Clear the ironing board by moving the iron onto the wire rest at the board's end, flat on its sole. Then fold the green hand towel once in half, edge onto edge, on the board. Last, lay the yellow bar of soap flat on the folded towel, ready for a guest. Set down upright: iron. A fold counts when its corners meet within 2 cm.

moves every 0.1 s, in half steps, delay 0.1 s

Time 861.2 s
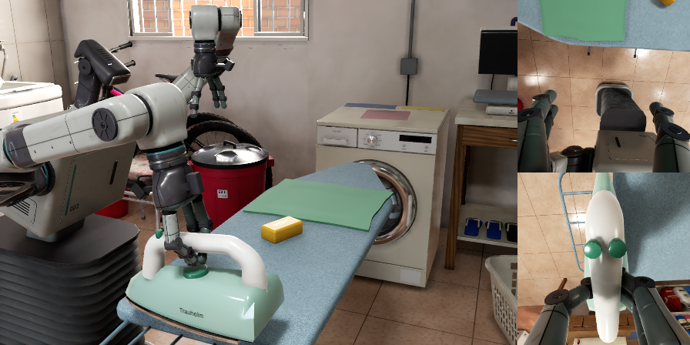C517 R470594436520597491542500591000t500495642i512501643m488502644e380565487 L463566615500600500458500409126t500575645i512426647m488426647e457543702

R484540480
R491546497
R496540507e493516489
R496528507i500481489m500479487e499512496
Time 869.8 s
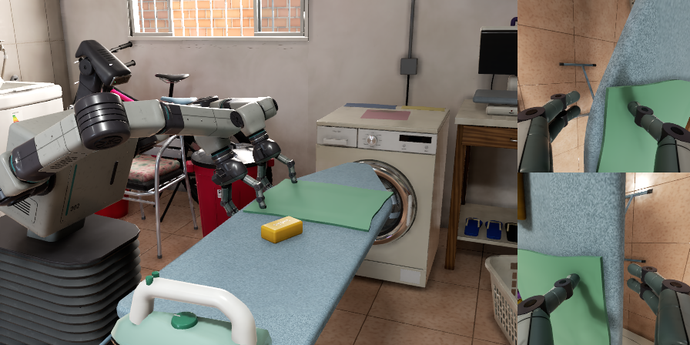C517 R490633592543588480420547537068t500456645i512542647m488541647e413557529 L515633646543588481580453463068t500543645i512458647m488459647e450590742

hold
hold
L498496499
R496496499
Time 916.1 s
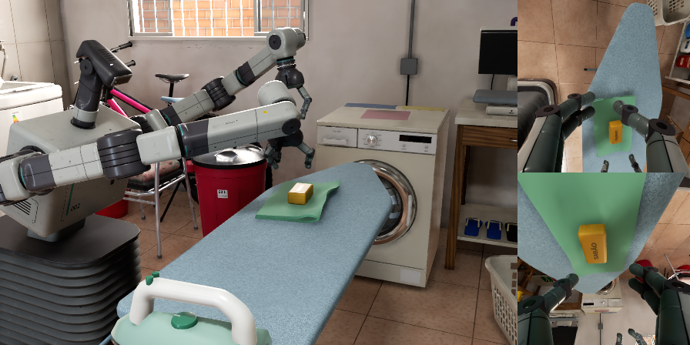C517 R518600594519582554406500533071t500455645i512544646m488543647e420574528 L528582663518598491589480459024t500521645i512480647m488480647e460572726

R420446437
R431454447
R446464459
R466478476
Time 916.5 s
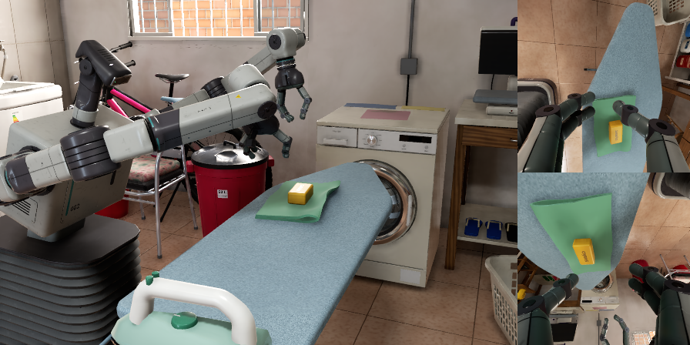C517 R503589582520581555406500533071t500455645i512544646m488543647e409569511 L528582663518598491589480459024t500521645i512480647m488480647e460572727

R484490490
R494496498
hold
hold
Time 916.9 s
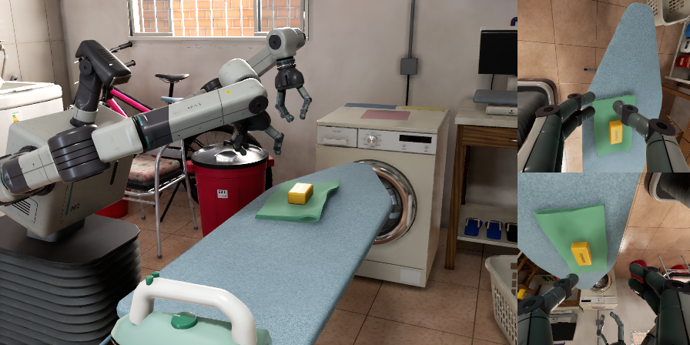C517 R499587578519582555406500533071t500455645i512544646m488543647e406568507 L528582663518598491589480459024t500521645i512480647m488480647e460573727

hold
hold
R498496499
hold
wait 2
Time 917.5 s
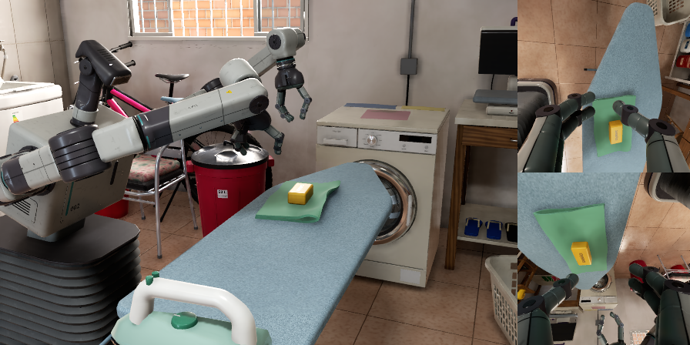C517 R499587578519582555406500533071t500455645i512544646m488543647e406568508 L528582663518598491589480459024t500521645i512480647m488480647e460572727

hold
hold
hold
hold
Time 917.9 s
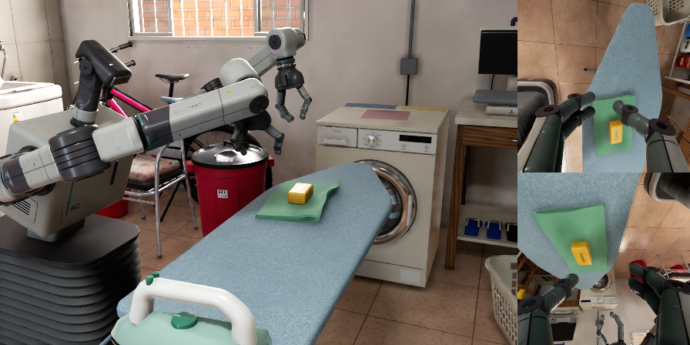C517 R499587578519582555406500533071t500455645i512544646m488543647e406568508 L528582663518598491589480459024t500521645i512480647m488480647e460572727

hold
hold
hold
hold
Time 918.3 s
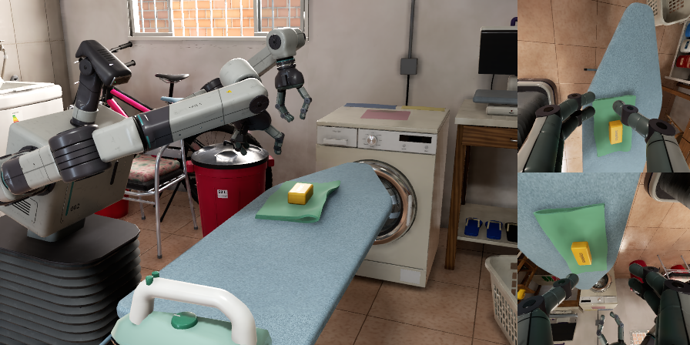C517 R499587578519582555406500533071t500455645i512544646m488543647e406568508 L528582663518598491589480459024t500521645i512480647m488480647e460572727

done
